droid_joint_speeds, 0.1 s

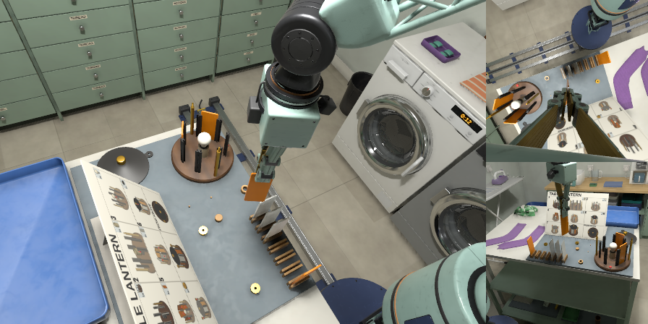R joints 52 22 116 1 43 -25, 416 -492 1110, -1 3 -100, 47 88 2, 2. Torso joints 155. Camera 713 -229 1686, -38 -43 -82, -87 48 15

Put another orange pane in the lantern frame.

[0.14, 0.25, -0.60, -0.03, 0.30, 0.60, 1.00, 0.000]
